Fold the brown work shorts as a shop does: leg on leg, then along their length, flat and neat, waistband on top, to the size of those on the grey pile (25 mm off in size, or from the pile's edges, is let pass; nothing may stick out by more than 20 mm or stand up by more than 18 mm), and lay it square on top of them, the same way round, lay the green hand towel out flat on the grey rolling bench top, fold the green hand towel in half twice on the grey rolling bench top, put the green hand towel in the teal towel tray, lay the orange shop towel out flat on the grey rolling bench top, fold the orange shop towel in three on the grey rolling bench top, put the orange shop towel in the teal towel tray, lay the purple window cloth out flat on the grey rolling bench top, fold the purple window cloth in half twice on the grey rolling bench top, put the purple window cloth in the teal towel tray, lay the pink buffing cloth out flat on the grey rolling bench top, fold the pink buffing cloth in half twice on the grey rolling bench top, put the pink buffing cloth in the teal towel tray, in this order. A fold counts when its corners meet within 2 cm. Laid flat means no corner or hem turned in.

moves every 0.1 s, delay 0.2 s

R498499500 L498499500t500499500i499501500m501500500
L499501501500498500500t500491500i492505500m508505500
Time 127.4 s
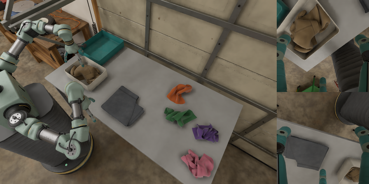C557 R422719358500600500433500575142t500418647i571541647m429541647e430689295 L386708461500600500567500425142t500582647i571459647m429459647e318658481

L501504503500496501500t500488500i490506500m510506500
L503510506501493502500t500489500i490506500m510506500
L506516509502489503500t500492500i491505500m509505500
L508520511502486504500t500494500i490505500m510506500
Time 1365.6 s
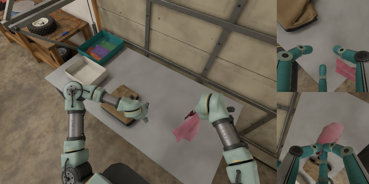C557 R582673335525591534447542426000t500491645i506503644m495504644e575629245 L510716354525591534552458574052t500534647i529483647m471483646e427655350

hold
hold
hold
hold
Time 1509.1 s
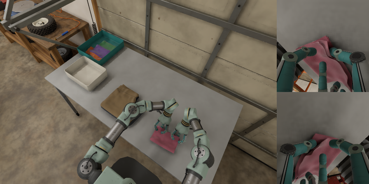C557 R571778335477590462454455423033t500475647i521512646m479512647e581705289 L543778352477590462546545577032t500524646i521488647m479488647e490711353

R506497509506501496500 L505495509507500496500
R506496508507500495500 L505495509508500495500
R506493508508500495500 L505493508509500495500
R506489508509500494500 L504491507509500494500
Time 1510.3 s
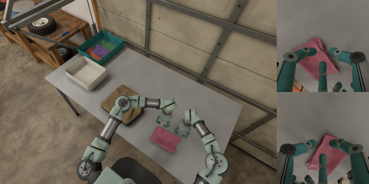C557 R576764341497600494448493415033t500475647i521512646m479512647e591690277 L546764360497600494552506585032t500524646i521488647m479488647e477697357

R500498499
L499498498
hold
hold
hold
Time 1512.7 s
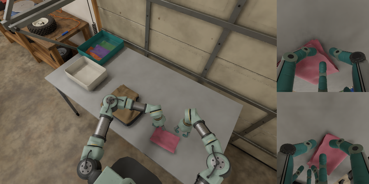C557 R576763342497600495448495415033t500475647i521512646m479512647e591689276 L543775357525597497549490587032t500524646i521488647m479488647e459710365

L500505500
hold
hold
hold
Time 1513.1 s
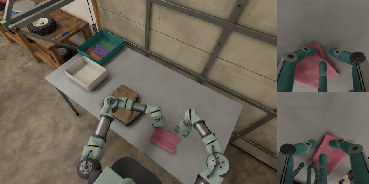C557 R576763342497600495448495415033t500475647i521512646m479512647e591689276 L543778357525597497549490587032t500524646i521488647m479488647e459711365

hold
hold
L501499500
hold
L501498499
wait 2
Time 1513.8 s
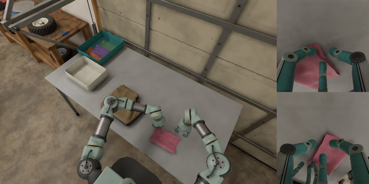C557 R576763342497600495448495415033t500475647i521512646m479512647e591689276 L544778358525597497549490587032t500524646i521488647m479488647e459712365

L499499499
L499501499
hold
L500502499
L500501499
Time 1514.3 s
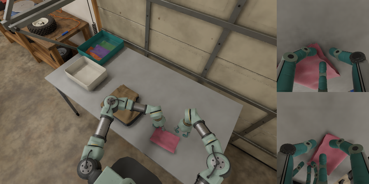C557 R576763342497600495448495415033t500475647i521512646m479512647e591689276 L544779357525597497549490587032t500524646i521488647m479488647e459712365

L500502499
L499502499
L499502499
L499502499
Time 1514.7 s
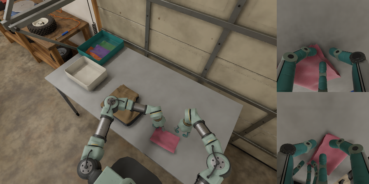C557 R576763342497600495448495415033t500475647i521512646m479512647e591689276 L544780358525597497549490587032t500524646i521488647m479488647e459713365

Li501500500
L500501499
hold
Li502499501
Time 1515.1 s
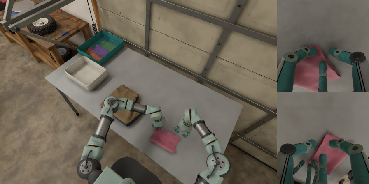C557 R576763342498600495448495415033t500475647i521512646m479512647e591689276 L544780358525597497549490587031t500524646i519488646m479488647e459713365

L500501499i503499501
Li503499502
Li504499502
hold
hold
Li504498502
Li505498502
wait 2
L500498499
L500497499i506498503
L500494499
L499491499
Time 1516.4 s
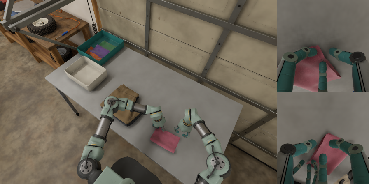C557 R576763342497600495448495415033t500475647i521512646m479512647e591689276 L544780358525597497549490587032t500524646i520488646m479488647e459713365

L499485499502500504500
L499481499504501508500i501500500
L499478499506501512500i497501498
L498477500507501513500i496501498
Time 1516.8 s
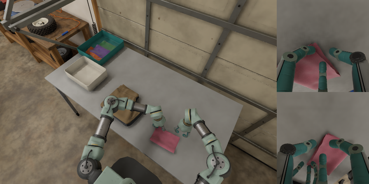C557 R576763342498600495448495415033t500475647i521512646m479512647e591689276 L544777358523597498549490587035t500524646i525487649m479488647e462709364

L497479500507500511500
L497483501505500508500
L498490500503500505500
L499495500
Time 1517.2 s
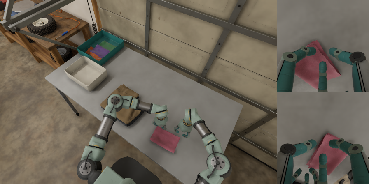C557 R577763342497600495448495415033t500475647i521512646m479512647e591689276 L543770358508599506551491585033t500524646i522487647m479488647e468699361

hold
hold
hold
hold
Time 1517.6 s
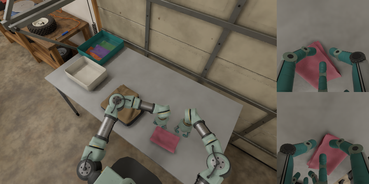C557 R576763342497600495448495415033t500475647i521512646m479512647e591689276 L542768359505600507552491585033t500524646i522487647m479488647e470698361

L499500499
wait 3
B499500500
B492500500
B479500499
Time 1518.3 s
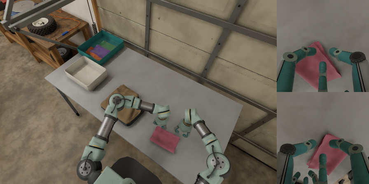C557 R576763342497600495448495415033t500475647i521512646m479512647e591689276 L542768359505600507552491585033t500524646i522487647m479488647e470698361

B463500499
B450500498
B441499498
B438499498
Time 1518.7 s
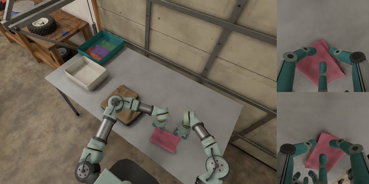C557 R571763334497600495448494415033t500475647i521512646m479512647e584689264 L537769351505600507552492585033t500524646i522487647m479488647e462698350

B440500498
B447500498
B458500499
B472500500
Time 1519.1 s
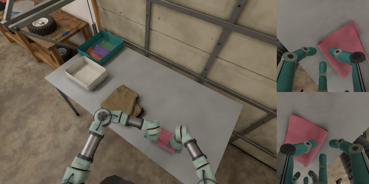C557 R557762311498600496447495415033t500475647i521512646m479512647e570689244 L523768329505600508552491585033t500524646i522487647m479488647e450698330

B487500500
hold
hold
R500499499
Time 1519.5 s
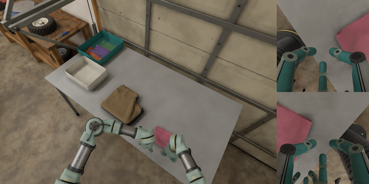C557 R551762303498600496447495415033t500475647i521512646m479512647e565690239 L517768321505600507552491585033t500524646i522487647m479488647e446698324

hold
hold
hold
hold
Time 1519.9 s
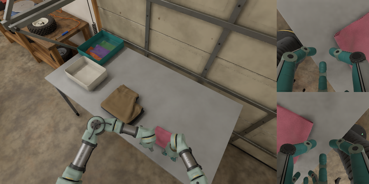C557 R552763304497600495447495415033t500475647i521512646m479512647e566689238 L518768322505600507553491585033t500524646i522487647m479488647e445698324

L500500500
hold
hold
hold
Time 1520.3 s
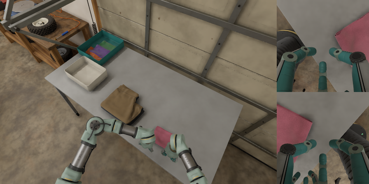C557 R552763304497600495447495415033t500475647i521512646m479512647e566689238 L518768321505600507552491585033t500524646i522487647m479488647e445698324

R501499502t500502500i498499500m503498499 L503498503t500498499i497502499m502502499
R504501507501500499500t500505498i494496498m507496497 L508498508t500495498i493504497m507504497
R507505514502499499500t500501500i499499500m502499499 L514499514499499501500t500499499i498501499m502501499
R510507519503498499500t500504499i495497498m505497498 L518500518t500497499i496503498m504503498
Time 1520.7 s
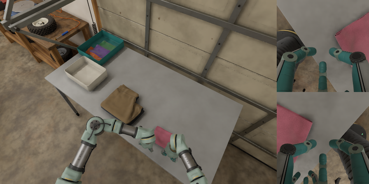C557 R552763305497600496447495415031t500476646i520512646m480512647e565690239 L518768322505600507552491585031t500523646i520488646m480488646e446698324

R512509524503498498500t500500501i499500500m500500501 L522501522498498501500t500495498i493504497m506504497
R513511525504498498500t500503499i495497498m504498499 L523502524498498501500t500493498i492505497m508505497
R510515522504498498500t500498501i503502502m497502502 L521504522498498502500t500503502i504498503m496497503
R509518516503498498500 L516506516498498502500t500505503i507496504m493496504
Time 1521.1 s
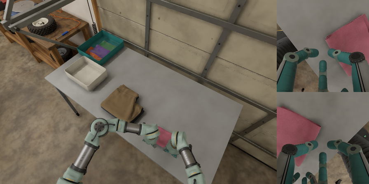C557 R556766313499600499449498414023t500479646i516509645m484509645e561695244 L525769329504600505551494586017t500518644i514492643m486492643e454700321

R506519509i504502502 L509510509498499502500
R503516503500499500500 L503513505498499501500i503498501
R500514500 L500514502498500501500
R500511499499500501500 L499512500
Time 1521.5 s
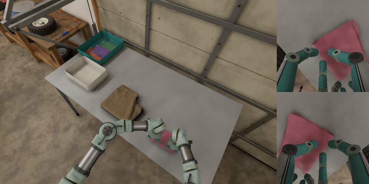C557 R560773319501600501450502413027t500478647i519511647m482511647e559701248 L531772335501600502550498587027t500522647i518490647m482490646e462704317

R499510499 L500510499
R499508498 L500510499
R498507499 L500509499
R498507498 L499507499
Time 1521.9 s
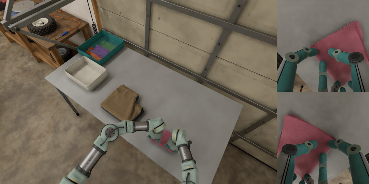C557 R560777319500600500451500413028t500478647i519511647m481511647e558703249 L531776336500600500550500587028t500522647i519489647m481489647e463707317

R499506499 L498505499
R499505498 L498503499
hold
L499500498
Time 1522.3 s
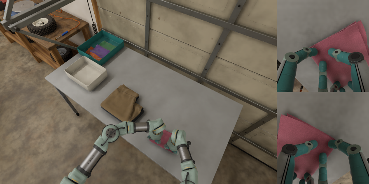C557 R560780319500600500451500413028t500478647i519511647m481511647e558706249 L531780336500600500549500587028t500522647i519489647m481489647e463709317

hold
R499499499
hold
hold
hold
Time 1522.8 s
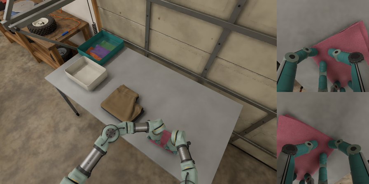C557 R559781319500600500451500413028t500478647i519511647m481511647e558706249 L531780336500600500549500587028t500522647i519489647m481489647e463709317

hold
L499498499
R499498497
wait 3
R499499499
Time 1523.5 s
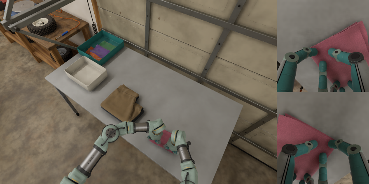C557 R559781319500600500451500413028t500478647i519511647m481511647e558706249 L531780336500600500550500587028t500522647i519489647m481489647e463709317

hold
R499500498
R499500498 L499500498
R499501498 L499501498
R499501498
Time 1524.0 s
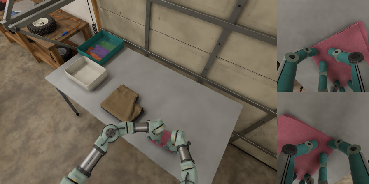C557 R559781319500600500451500413028t500478647i519511647m481511647e558706249 L531780336500600500550500587028t500522647i519489647m481489647e463709317

R499501498 L499501499
Rm499500500 L499501499
L499502499
hold
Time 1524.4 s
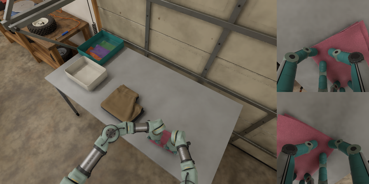C557 R559781319500600500451500413027t500478647i519511647m481511647e558706249 L531781336500600500550500587028t500522647i519489647m481489647e463710317

R499501499m499501500
Ri501501500
L499500499
hold
Lm499499500
Rm499501501
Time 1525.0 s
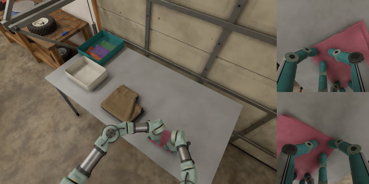C557 R559781319500600500451500413028t500478647i519511646m481511646e558706250 L531781336500600500550500587028t500522647i519489646m481489646e463710317

hold
Li501499500
hold
Rm498501501
Li501499501
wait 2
L498501499
R498500496 L497501497
R496500494 L496500495
R494501491500501500500 L495500493500501500500i501499501m500499501
R493501489i501500501 L493500491
R491500487500502500500 L491500489500501500500
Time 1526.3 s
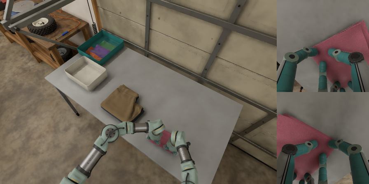C557 R559781318500600500451500413028t500478647i519511646m481511646e559706249 L530781335500600500550499587028t500522647i519490646m481489646e463710318

R490500485 L490500487500501500500i501498501
R489500485500502500500i501501501 L490500487499502500500
R490500485m498501502 L490500487
R489501485500502500500i501502501 L490500487500502500500i502498501
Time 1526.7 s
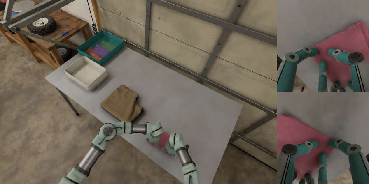C557 R555781313500600500449500414028t500478647i519510647m481511646e563703245 L528781331500600501551499586028t500522647i519489646m481489647e458708320

R489500485 L490501486
R489501484500502500500m498502501 L490500487500502500500
R489501484 L490500487
R490500485500502500500 L490500487m499500500
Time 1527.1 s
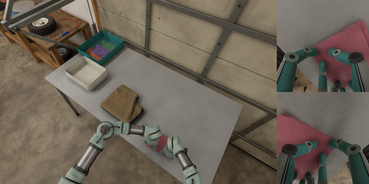C557 R552781309500600501447501415028t500478647i519511647m481510647e566701242 L524781327500600501553499585028t500522647i519489646m481489647e455707322

R490500485m498503501 L490500487500501501500
R490500485499502500500 L490500487500502501500
R489501485 L490500487i502498502
R489500485500502500500m499503500 L490500487500502500500
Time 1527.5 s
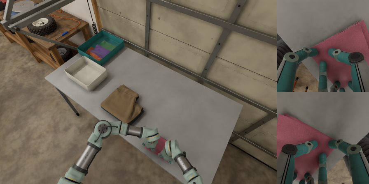C557 R549781304500600501446501416028t500478647i519511647m481511647e568700240 L522781323500600501554499584028t500522647i519489646m481489647e453707322

R489500485 L490500487
R489500485500502500500 L490501487499501500500i502498501
R489500485 L490501487499501500500
R489500485m499501501 L490501487499502500500
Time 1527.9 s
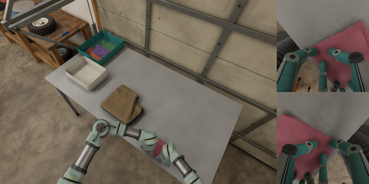C557 R545781299500600501444501417029t500478647i519511647m481512647e571698237 L518781318500600501557499582028t500522647i519489647m481489647e450706324

R490500485500502500500i502501500 L490500487
R491500486 L490500488500501500500
R491500487m499501500 L491501489500501500500m500499500
R492500490m498500500 L493501491
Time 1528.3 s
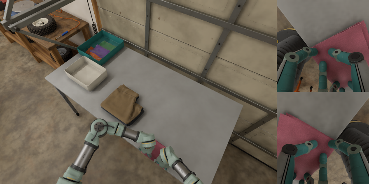C557 R542781294500600501442501419029t500478647i519511647m481512647e572697235 L515781314500600500558500581028t500522647i519489647m481489647e447706325

R494500492500501500500 L495500493500501500500
Ri499499500 L496500495i502497500
Rm501500500 Lm500501500
Rm501499500
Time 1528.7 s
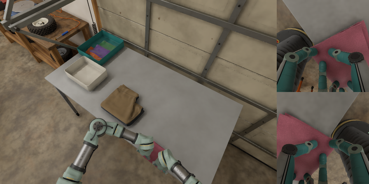C557 R540781291500600501441501419030t500478647i520512647m479512647e573697234 L514781311500600500559500581029t500522647i519488647m481488647e446706325

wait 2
R499497499 L499497499i501500500
R499495499 L499495499
R499491499 L499491499
R499488499 L499488499i499501500
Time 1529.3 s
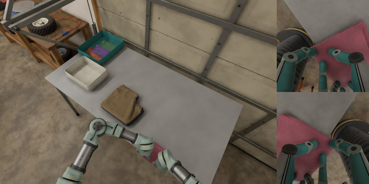C557 R540781291500600501441501419029t500478647i519511647m480511647e573697234 L513781311500600500559500581029t500522647i520487647m481489647e446705325

R499486498 L499486498501500499500i499502500
R497486497502500498500 L498486497503500498500
R495488494507499495500 L495489493507499495500i499501500
R491491491511499492500 L491491488511499492500
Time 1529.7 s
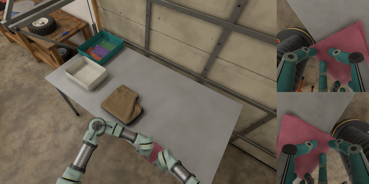C557 R540778291500600501441501419029t500478647i519511647m480511647e573695233 L513778311500600500559499581029t500522647i520488647m481489647e446703325

R489495487514499490500 L487494483514499490500
R487497485515499489500 L485496481515499489500
R488501484515499489500 L484501482515499489500
R489504485515499489500 L486504483515499489500
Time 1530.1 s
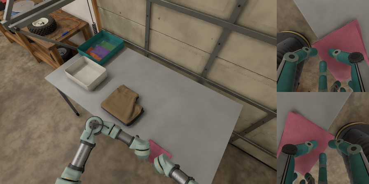C557 R537775288510598515443518420029t500478647i519511647m480511647e573689230 L510775307510598515557482580028t500522647i519489647m481489647e441699326

R490509486514500490500 L488510485514500490500
R491512488512500491500 L491512486512500491500
R493513490510500493500 L493513490510500493500
R495510493507500495500 L495510493507500495500
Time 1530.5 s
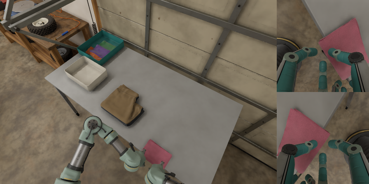C557 R534776284522593531447538424029t500478647i519511647m480511647e572688231 L506776302522593531553462576028t500522647i519489647m481489647e442699325

R497506495505500497500 L497506495504500497500
hold
hold
hold
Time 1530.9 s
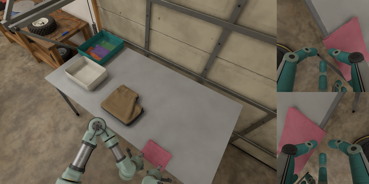C557 R532780282528587540450549429029t500478647i519511647m480511647e570691235 L505780300528587540550451571028t500522647i519489647m481489647e446701324

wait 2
L500499500
R499499500
L500499500
hold
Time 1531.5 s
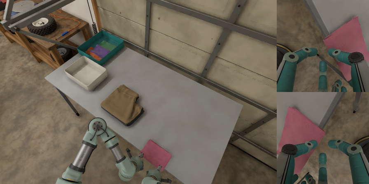C557 R532780281528587541450549429029t500478647i519511647m480511647e570691235 L505780300528587540550451571028t500522647i519489647m481489647e446701324

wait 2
Lt500504500i497501501m503501501
Lt500508502
Lt500508502
Lt500508501i496502499m504502499
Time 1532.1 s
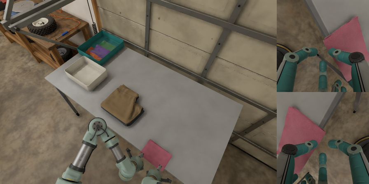C557 R532780282528587541450549429029t500478647i519511647m480511647e570691235 L505780300528587540550451571028t500525647i518489647m482490647e446701324

Lt500509501i496503499
Lt500509501i497502499m503502499
Lt500509501
Lt500509501
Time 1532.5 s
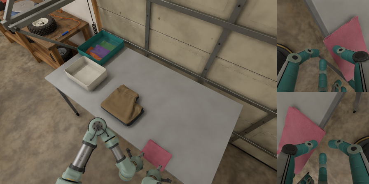C557 R532781282528587541450549429029t500478647i519511647m480511647e570691235 L505780300528587540550451571030t500536649i514492647m486492647e446701324

Lt500509500
Lt500509500
Lt500509500
Lt500509500
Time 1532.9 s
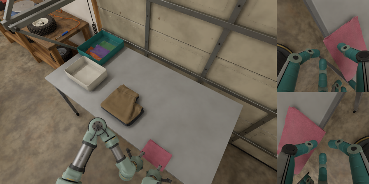C557 R532780282528587541450549429029t500478647i519511647m480511647e570691235 L505780300528587540550451571036t500547650i513492647m487492646e446701324

Lt500509499
Rt500496499i497499500m503499500 Lt500508499
Rt500492502 Lt500506499
Rt500492502i497499500
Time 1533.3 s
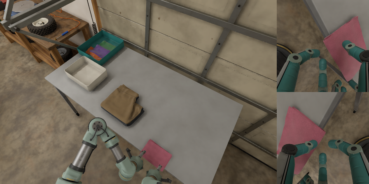C557 R532780282528587541450549429029t500478647i519511647m480511647e570691235 L505780300528587540550451571043t500557649i513492647m487492646e446701324

Rt500492501i498498500m503499500 Lt500502500
Rt500491501i497498500m503498500
Rt500491501i497498500
Rt500491501m502498500 Lt500501500
